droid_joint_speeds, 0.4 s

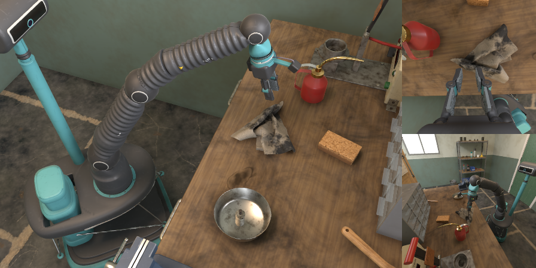R joints 25 24 40 0 100 -154, 603 -254 948, 24 -11 -96, -76 -64 -12, 28. Torso joints 148. Camera 135 -962 1804, 19 59 -78, 93 -37 -5

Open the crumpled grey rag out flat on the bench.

[0.35, 0.03, 0.12, 0.03, 0.24, 0.42, 0.74, 0.000]
